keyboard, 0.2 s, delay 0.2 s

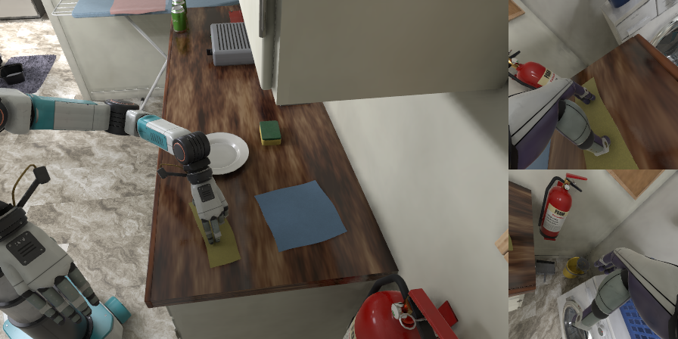R -309 553 261, 0 100 0, 79 0 -61, 93, tips 15 -10 122, 21 103 119, 4 105 123, -13 105 119, -28 101 98. L -123 771 529, 2 100 2, -41 -1 91, 75, tips 14 -4 122, 23 -93 122, 7 -94 122, -9 -31 78, -18 -32 70. Camera 785, 0 72 69, 100 0 0

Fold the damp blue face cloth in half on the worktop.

L> a5 w10 q6
